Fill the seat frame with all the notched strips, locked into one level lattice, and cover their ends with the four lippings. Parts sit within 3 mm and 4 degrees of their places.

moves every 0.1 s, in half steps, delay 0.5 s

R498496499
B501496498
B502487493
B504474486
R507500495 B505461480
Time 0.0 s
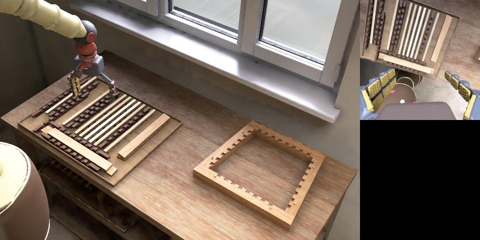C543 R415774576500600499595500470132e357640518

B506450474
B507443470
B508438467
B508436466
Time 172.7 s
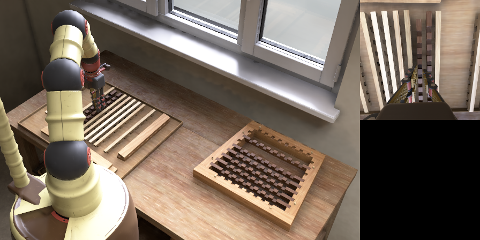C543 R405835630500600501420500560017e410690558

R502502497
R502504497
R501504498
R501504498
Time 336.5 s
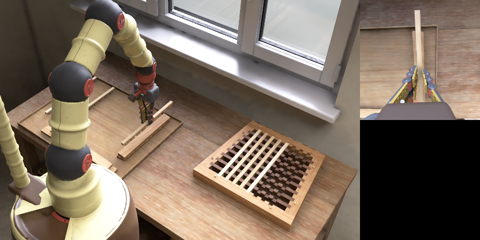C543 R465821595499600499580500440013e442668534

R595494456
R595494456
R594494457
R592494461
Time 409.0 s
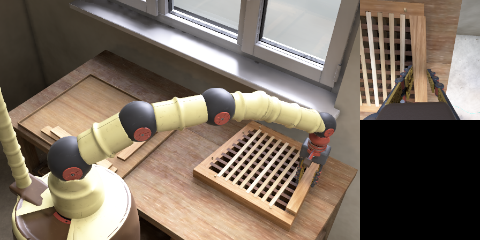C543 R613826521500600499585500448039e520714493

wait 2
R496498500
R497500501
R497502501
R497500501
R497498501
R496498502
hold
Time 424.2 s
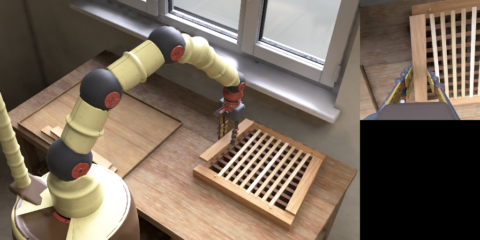C543 R545823572499600499573500431039e485682521

hold
R497496501
hold
hold
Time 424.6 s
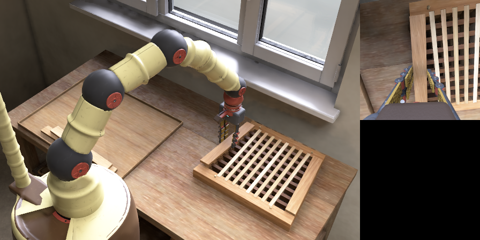C543 R545827572500600499573500431039e486685522

hold
hold
hold
R496496500
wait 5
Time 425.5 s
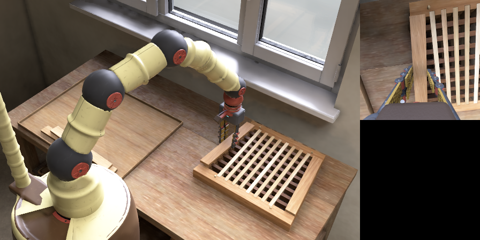C543 R545827572500600499573500431039e486685522

hold
hold
hold
hold
R500496500
hold
R500496500
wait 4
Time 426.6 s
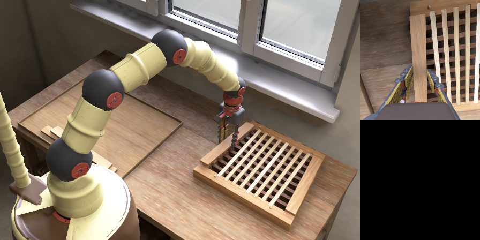C543 R545828572500600499573500431039e486685522

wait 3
R500498500
R499498502
R499500502
R500500500
R498502499
R498502499
R497502501
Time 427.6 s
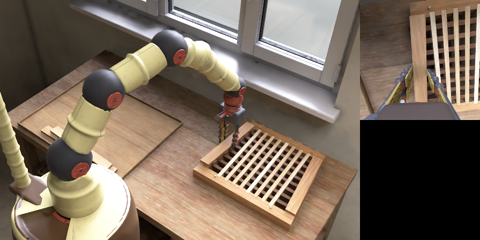C543 R545828573500600499573500431039e487685522

hold
R500500500
R500502500
hold
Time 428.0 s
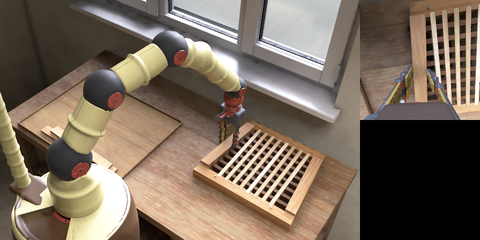C543 R546829573500600499573500431039e487686522

R500500500
hold
hold
hold
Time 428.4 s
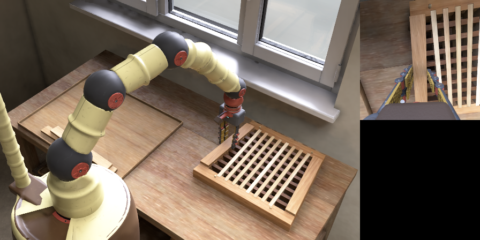C543 R546830573500600499573500431039e487687523

hold
hold
hold
hold
R500500500500500500518
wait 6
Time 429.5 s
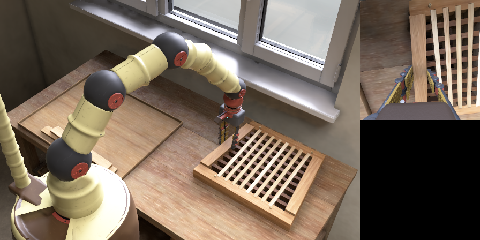C543 R546830573500600499573499431039e487687523

hold
hold
hold
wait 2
R497496498
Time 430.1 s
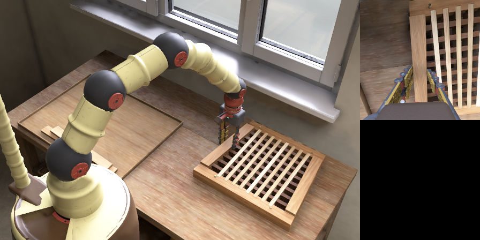C543 R546830573500600499573499431044e488688523

hold
hold
hold
R498488499
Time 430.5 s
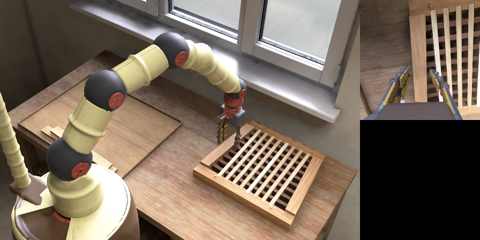C543 R546830573500600499573499431057e488688523

R498480499
R496468500501498498500
R487462499
R469462501500492500500
R449470500499486502500
R429480503500480500500
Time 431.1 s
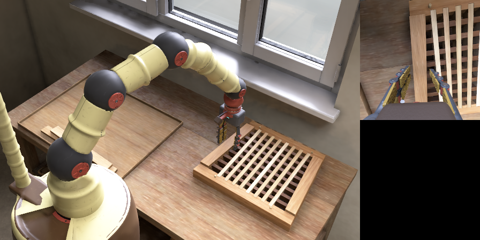C543 R546829573500600499573499431057e487687523

R415488504500476500500
R403496504499472502500
R399498506500472500500
R397496510500472500500
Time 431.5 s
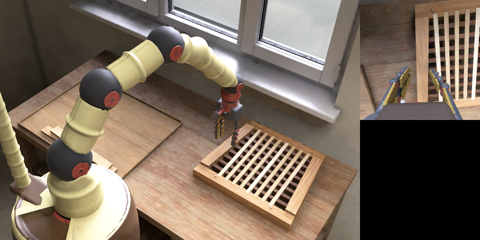C543 R541823573500600499576499435057e484681521

R393494512499470502500
R392494511499470502500
R391496508501472503500
R395496506501472503500
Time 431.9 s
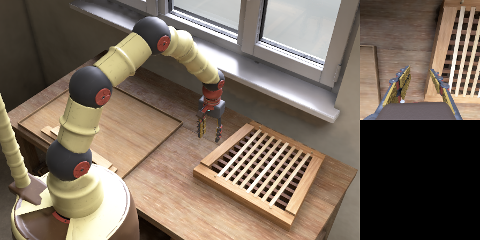C543 R523821574501600499586499449057e475674522

R399498504501470503500
R400498505499470502500
R398498505499472502500
R398494505501472503500
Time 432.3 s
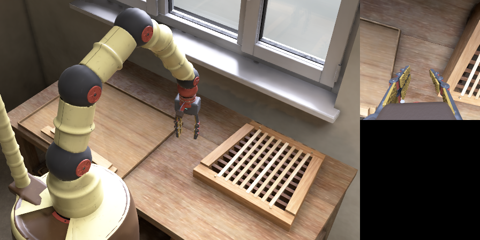C543 R500821577501600499595498469057e463669524

R399492504501470503500
R398492501501470503500
R396494504501472503500
R395494506501472503500
